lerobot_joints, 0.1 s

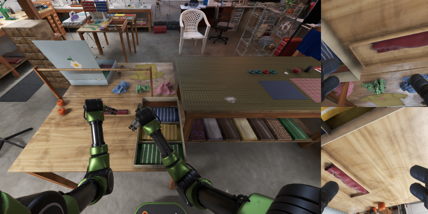R joints -37 20 99 -19 -74 -114, 578 155 227, 18 50 -85, -94 34 0, 85, tips 0 -52 145, 12 50 147, -12 50 147. L joints 13 18 102 -17 -74 -116, 675 349 226, 49 -20 -85, 38 93 0, 84, tips 0 51 146, 12 -50 147, -12 -50 147. Torso joints 677. Base. Head 0 48. Camera 113 2 881, 67 0 -74, 0 -100 0
{"right_j1.pos": -36.6, "right_j2.pos": 20.5, "right_j3.pos": 99.2, "right_j4.pos": -19.1, "right_j5.pos": -73.6, "right_j6.pos": -113.7, "right_grip.pos": 67, "right_thumb_x.pos": 0.0, "right_thumb_y.pos": -51.8, "right_thumb_z.pos": 145.4, "right_index_x.pos": 11.5, "right_index_y.pos": 49.9, "right_index_z.pos": 146.9, "right_middle_x.pos": -11.5, "right_middle_y.pos": 49.9, "right_middle_z.pos": 146.9, "left_j1.pos": 13.2, "left_j2.pos": 18.3, "left_j3.pos": 102.3, "left_j4.pos": -17.4, "left_j5.pos": -73.7, "left_j6.pos": -116.0, "left_grip.pos": 67, "left_thumb_x.pos": 0.0, "left_thumb_y.pos": 51.4, "left_thumb_z.pos": 145.7, "left_index_x.pos": 11.5, "left_index_y.pos": -50.1, "left_index_z.pos": 146.9, "left_middle_x.pos": -11.5, "left_middle_y.pos": -49.8, "left_middle_z.pos": 146.9, "t1.pos": 676.8, "forward.pos": 0.0, "left.pos": 0.0, "turn_left.pos": 0.0, "pan.pos": -0.1, "tilt.pos": 47.9}

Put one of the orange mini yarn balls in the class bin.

{"right_j1.pos": -36.6, "right_j2.pos": 20.5, "right_j3.pos": 99.1, "right_j4.pos": -19.1, "right_j5.pos": -73.6, "right_j6.pos": -113.6, "right_grip.pos": 67, "right_thumb_x.pos": 0.0, "right_thumb_y.pos": -51.7, "right_thumb_z.pos": 146.1, "right_index_x.pos": 11.5, "right_index_y.pos": 50.0, "right_index_z.pos": 146.8, "right_middle_x.pos": -11.5, "right_middle_y.pos": 50.2, "right_middle_z.pos": 146.9, "left_j1.pos": 13.2, "left_j2.pos": 18.3, "left_j3.pos": 102.3, "left_j4.pos": -17.4, "left_j5.pos": -73.7, "left_j6.pos": -116.0, "left_grip.pos": 67, "left_thumb_x.pos": 0.0, "left_thumb_y.pos": 51.6, "left_thumb_z.pos": 145.6, "left_index_x.pos": 11.5, "left_index_y.pos": -50.7, "left_index_z.pos": 146.8, "left_middle_x.pos": -11.5, "left_middle_y.pos": -50.1, "left_middle_z.pos": 146.9, "t1.pos": 676.9, "forward.pos": 0.2, "left.pos": 1.5, "turn_left.pos": 0.0, "pan.pos": -0.3, "tilt.pos": 48.0}
